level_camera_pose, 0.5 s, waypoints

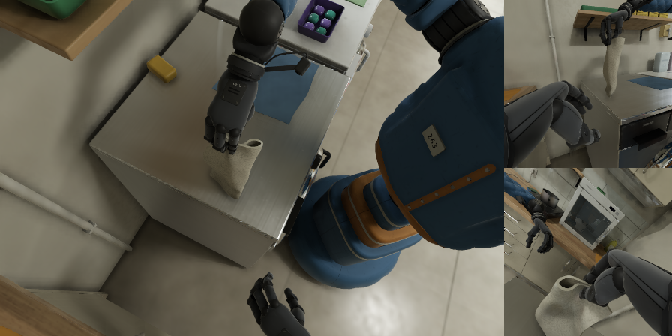R 7 525 272, -8 98 -18, -40 -20 -89, 0, tips 17 35 124, 24 52 125, 6 50 125, -13 48 121. L 123 704 20, 3 74 67, 84 34 -42, 42, tips 17 -18 124, 26 -76 124, 6 -76 124, -15 -76 121. Camera 1618, 9 92 39, 100 -9 0
R502631318492598482460480411000t500500500i500500500m500500500r500500500 L531676255503574567584534458042t500500500i500500500m500500500r500500500

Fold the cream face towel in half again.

R491628296491598481460479411000t505537482i498477489m500489494
